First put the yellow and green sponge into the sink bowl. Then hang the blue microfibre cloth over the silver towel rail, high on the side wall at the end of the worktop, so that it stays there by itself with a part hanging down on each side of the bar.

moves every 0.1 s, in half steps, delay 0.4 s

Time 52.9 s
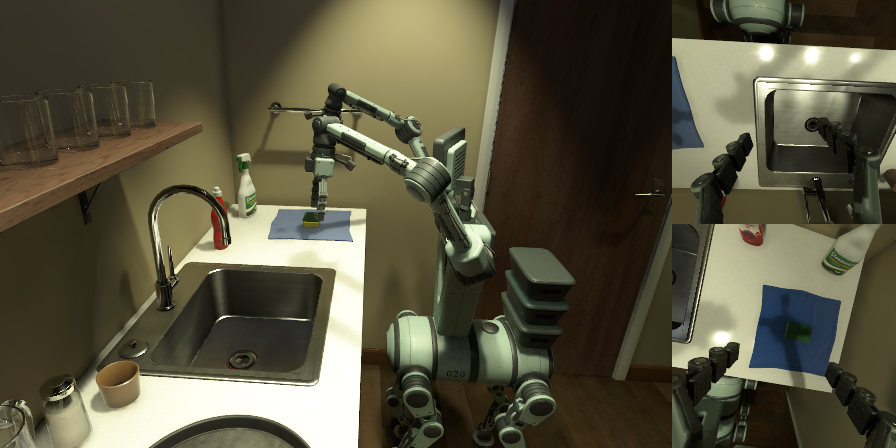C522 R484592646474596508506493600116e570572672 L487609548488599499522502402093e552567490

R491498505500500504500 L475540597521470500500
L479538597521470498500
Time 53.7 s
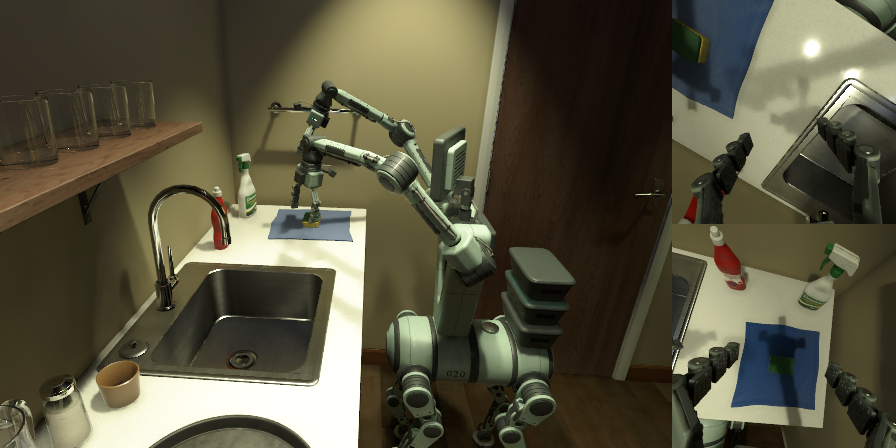C522 R468588655457590511511493599116e565575672 L474627591483598514563521426093e539571518

L501526583526478484500
L504524580525478482500
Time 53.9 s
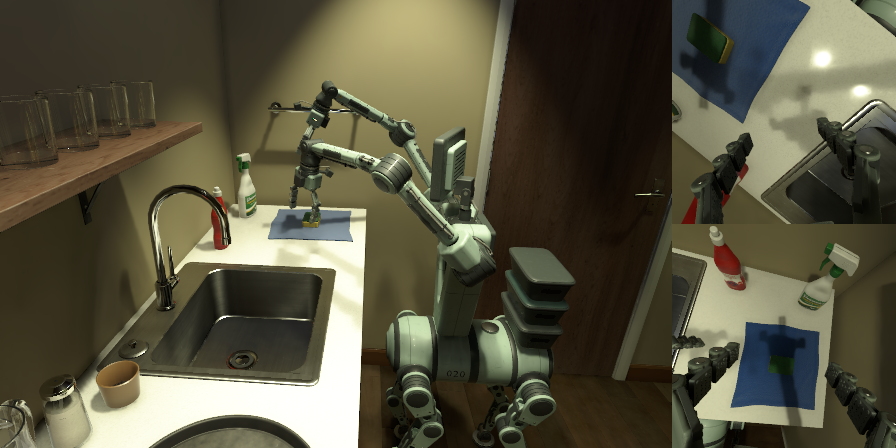C522 R468588655457590511511493599116e565575672 L473631602485597521571525434093e536574523

L505522577526478481500
L504520575526480481500
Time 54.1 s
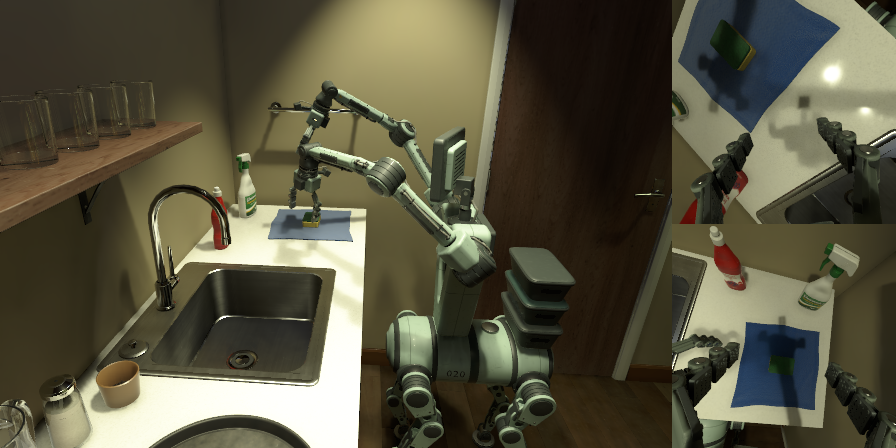C522 R468588655457590511511493599116e565575672 L473634612487595528579527444093e534578528

L506520574525480480500
R500500500 L507518573525480480500
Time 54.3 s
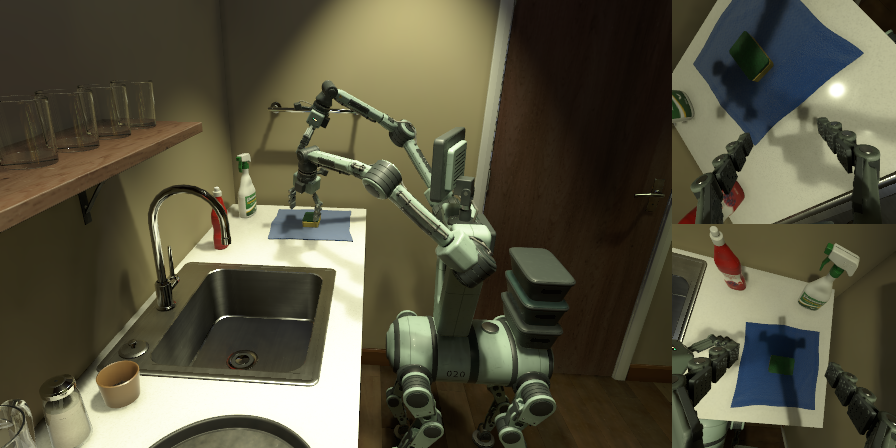C522 R468588655457590511511493599116e565575672 L473637621491593536585526454093e532581532

L509518572525482480500e488530524
L509516568524482478500
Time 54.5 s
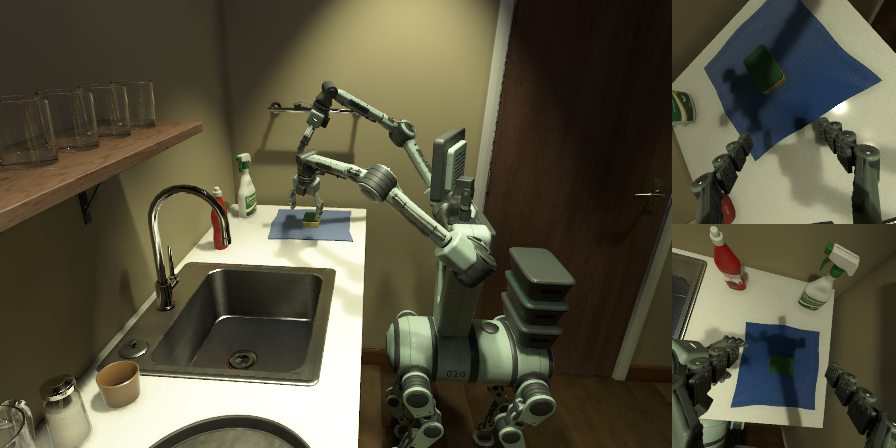C522 R468588655457590511511493599116e565575672 L473640629494590544590524464093e529585535

L507514564523482479500
L505512552517486482500
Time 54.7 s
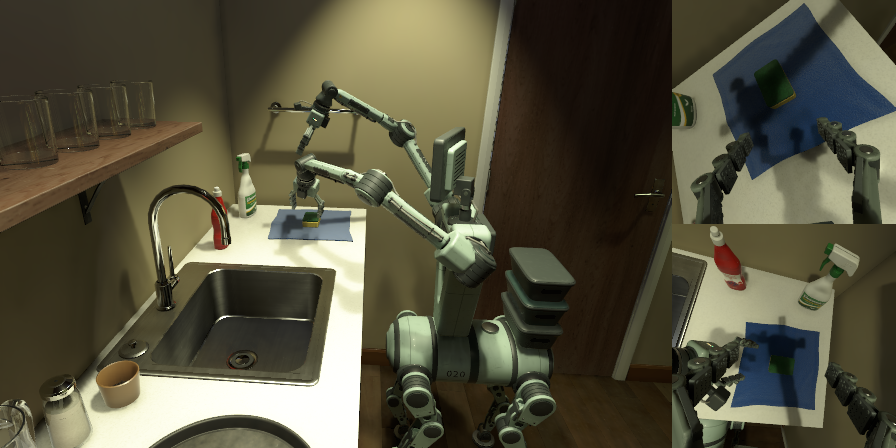C522 R468588655457590511511493599116e565575672 L474642638498586551594519473093e527589538

L504508537513490486500
L503502519510494493500
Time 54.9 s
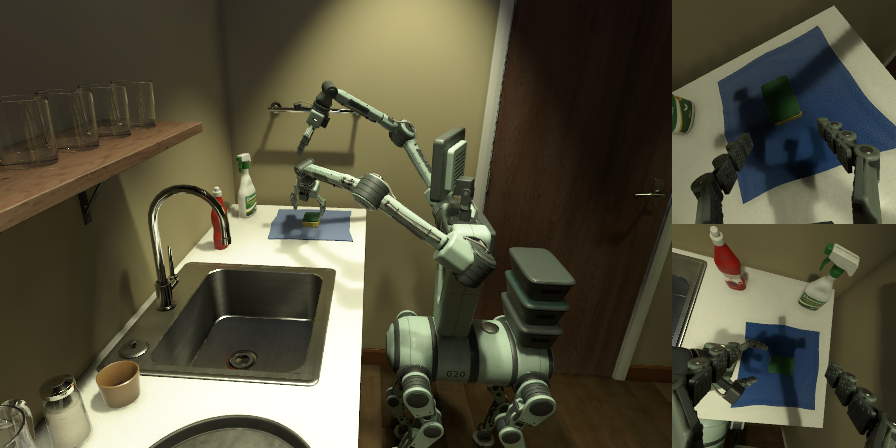C522 R468588655457590511511493599116e565575672 L475644646501581559597513481093e526593541

L501500506
hold
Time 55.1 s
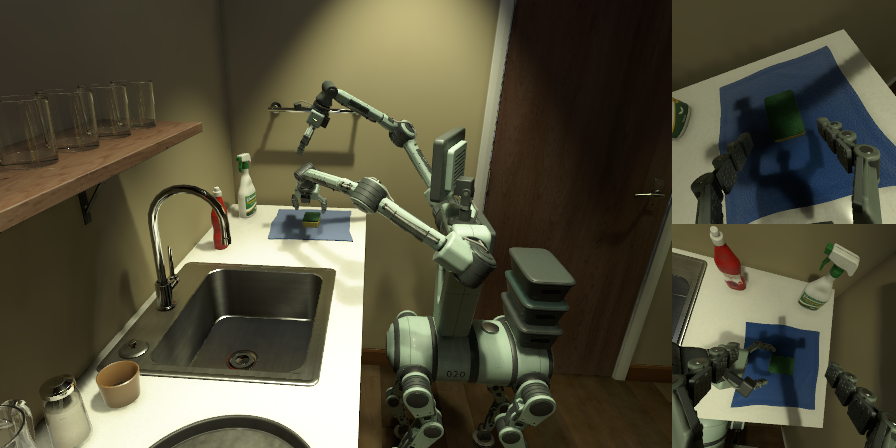C522 R468588655457590511511493599116e565575672 L476646653503575566599506489093e524597544

hold
L496516509498502501500
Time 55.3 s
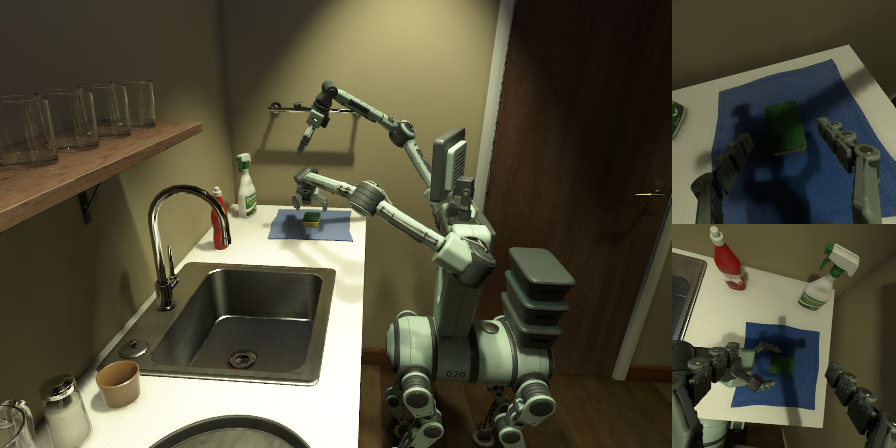C522 R468588655457590511511493599116e565575672 L477647657504573568600502492093e523599546

L492530520498504501500
L495544525
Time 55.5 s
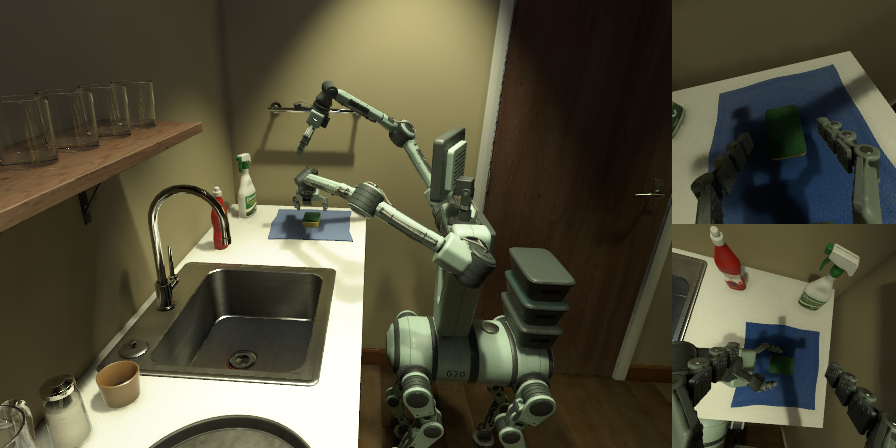C522 R468588655457590511511493599116e565575672 L477647658505571571600500493093e523600545

L499548519
L500546513
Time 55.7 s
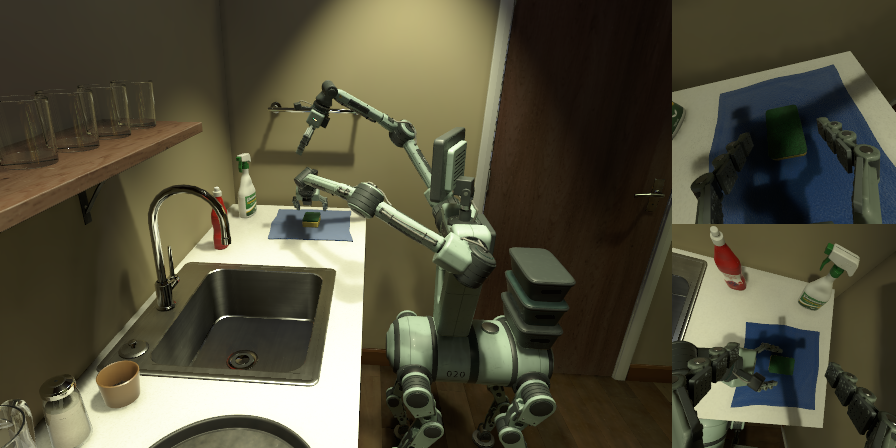C522 R468588655457590511511493599116e565575672 L477647658505571571600500493093e523600545

L499538512
L500522509
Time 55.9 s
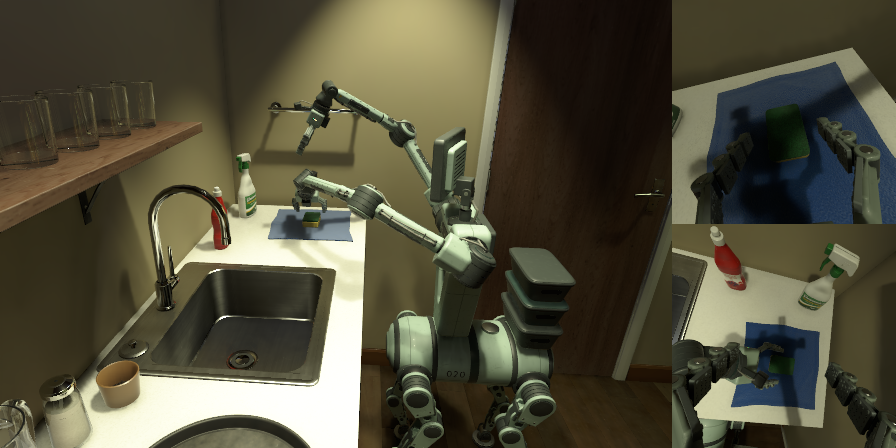C522 R468588655457590511511493599116e565575672 L476650660506571570600500492093e523603549

hold
hold
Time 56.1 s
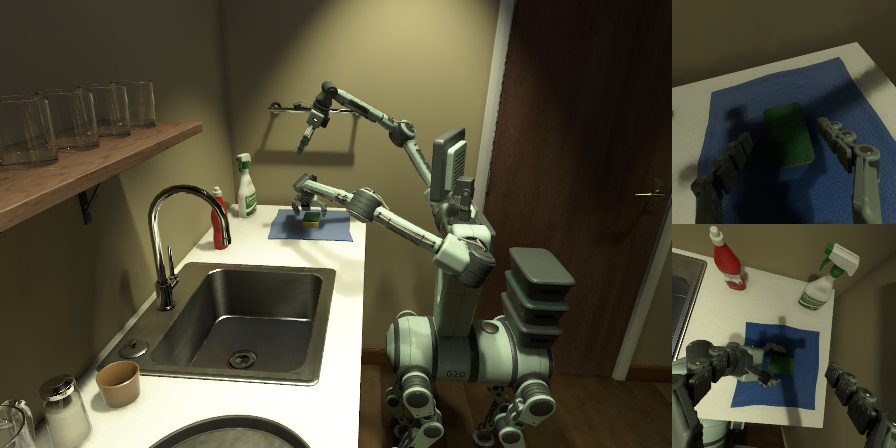C522 R468588655457590511511493599116e565575672 L476656663506571570600500492093e522607551

hold
hold
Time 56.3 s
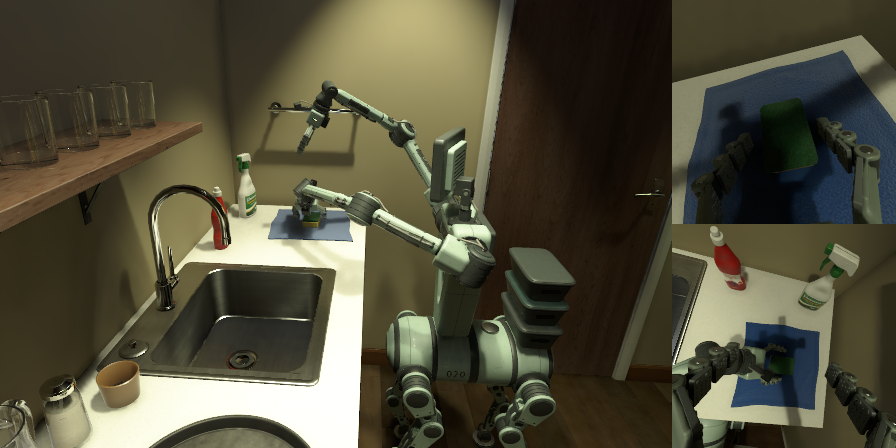C522 R468588655457590511511493599116e565575672 L476660664506571570600500492093e521609552

L500500500500500500461
hold
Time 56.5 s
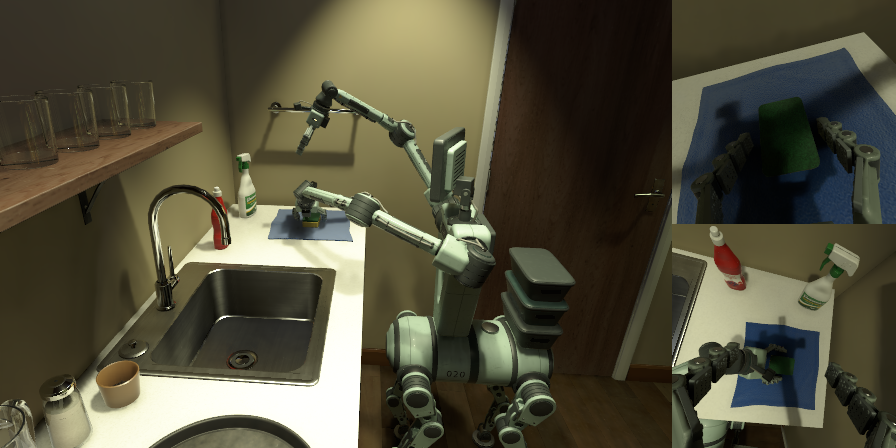C522 R468588655457590511511493599116e565575672 L476661665506571570600500492093e521610552

hold
hold
hold
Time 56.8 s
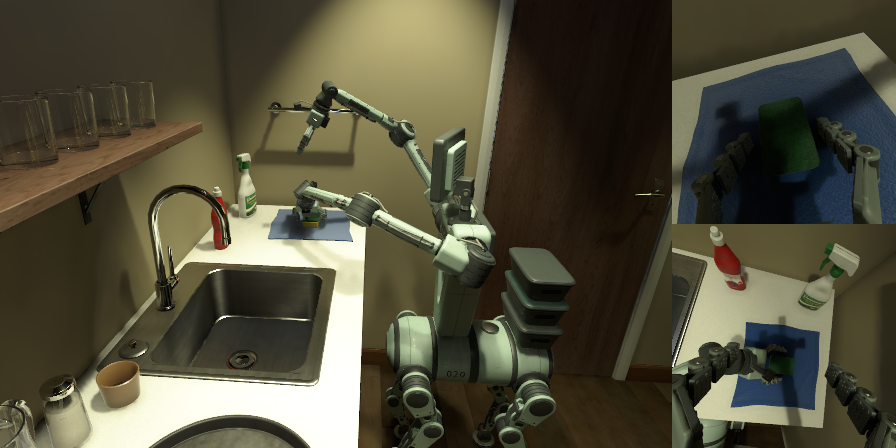C522 R468588655457590511511493599116e565575672 L476661664506571570600500492093e521610552

hold
hold
hold
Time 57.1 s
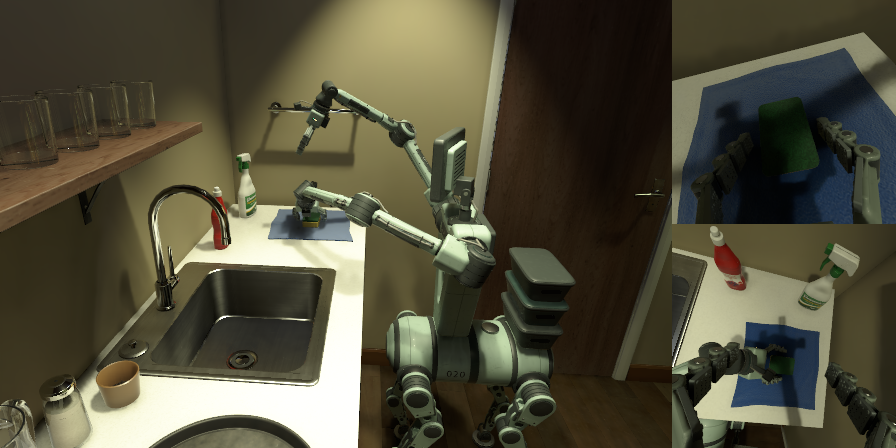C522 R468588655457590511511493599116e565575672 L476661664506571570600500492093e521610552

hold
L500502500
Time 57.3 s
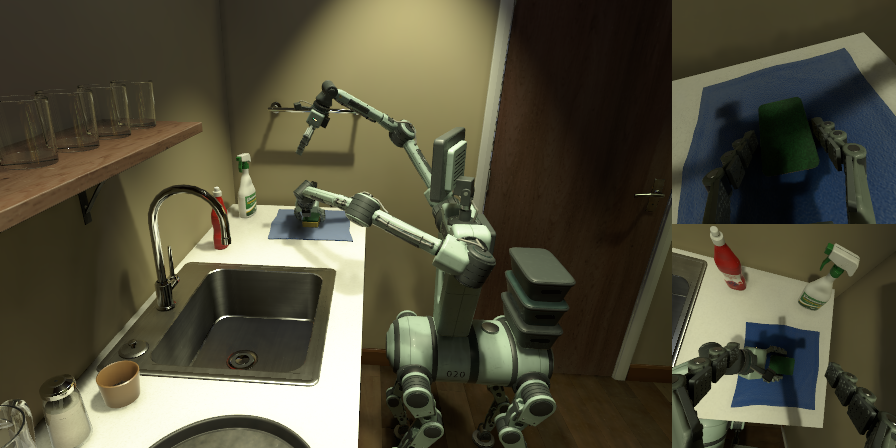C522 R468588655457590511511493599116e565575672 L476661664506571570600500492074e521610552

L501488497
L500466491502500499500
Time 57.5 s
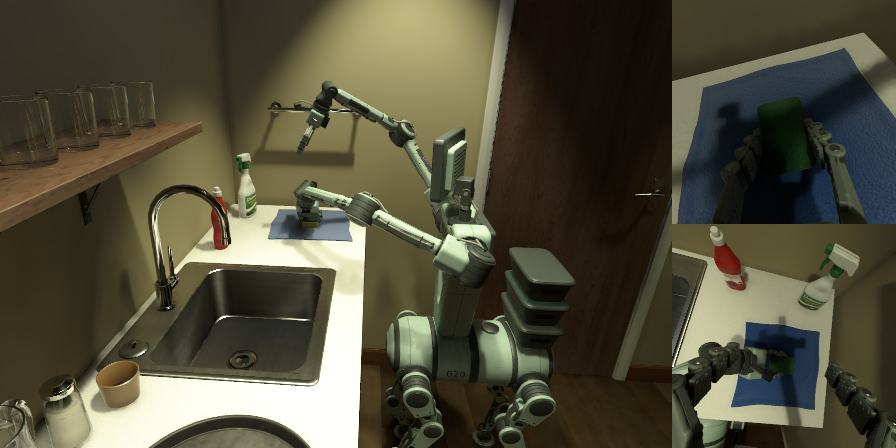C522 R468588655457590511511493599116e565575672 L476661664506571570600500492055e521610552

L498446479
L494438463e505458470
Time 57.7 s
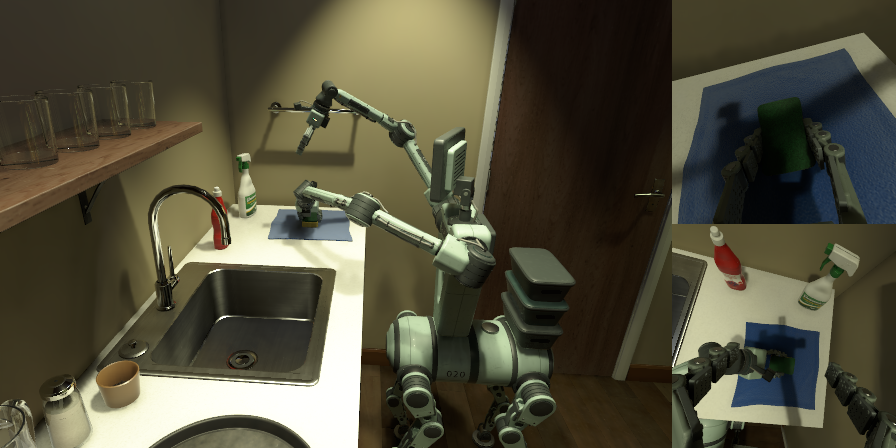C522 R468588655457590511511493599116e565575672 L476661664506571570600500492055e521610552

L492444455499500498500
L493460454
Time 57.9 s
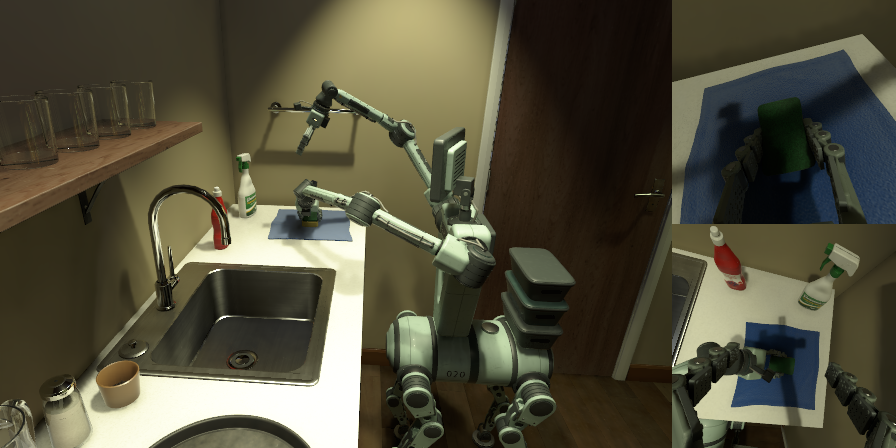C522 R468588655457590511511493599116e565575672 L476659664506571570600500492055e521609552

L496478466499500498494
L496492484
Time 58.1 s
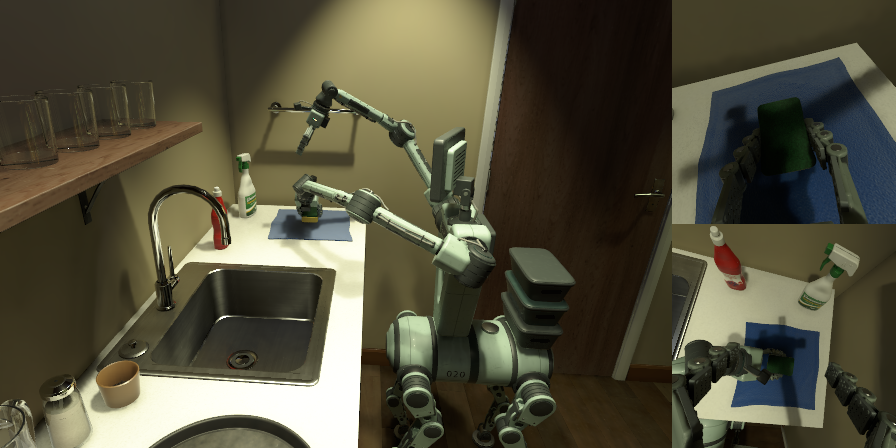C522 R468588655457590511511493599116e565575672 L476652661506570571600500492059e522606549

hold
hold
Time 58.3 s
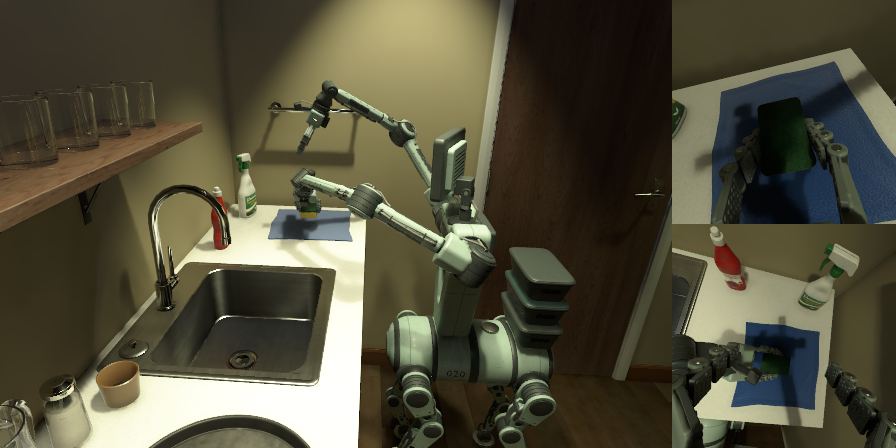C522 R468588655457590511511493599116e565575672 L475647656506571570600499492059e522601546

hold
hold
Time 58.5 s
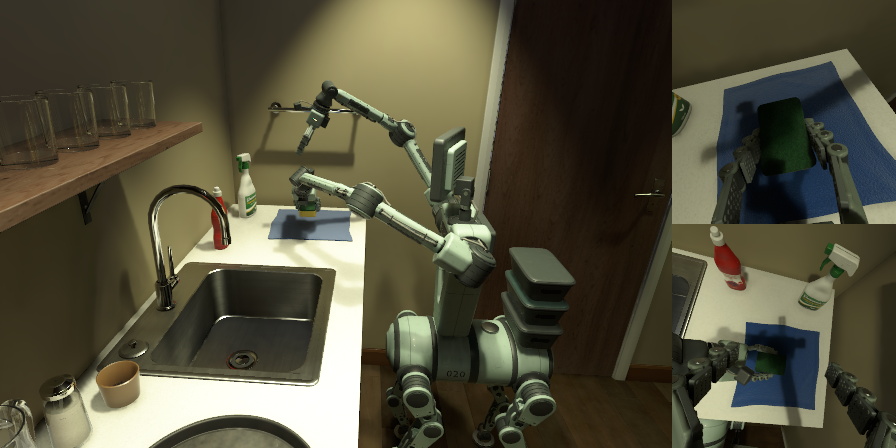C522 R468588655457590511511493599116e565575672 L474645652506571570600499492059e522599542

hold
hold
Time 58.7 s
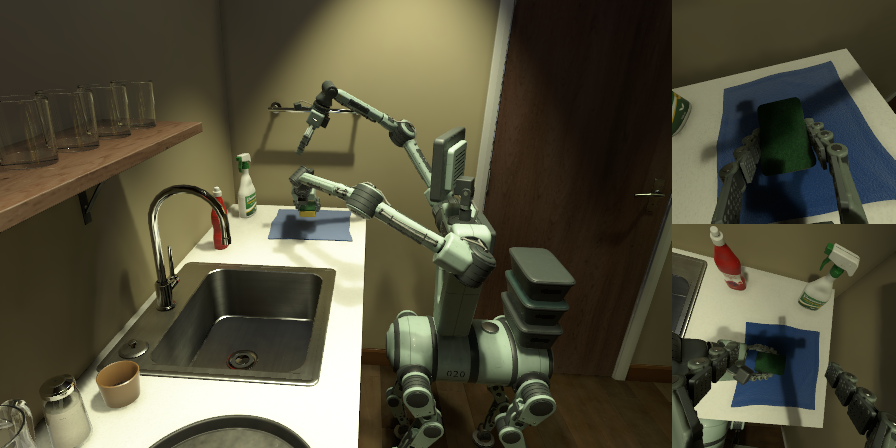C522 R468588655457590511511493599116e565575672 L474645652507571570600499492059e522599542

R500500500500500500460 L491498475499498498500
R500500500500500500460 L481496447497498499500
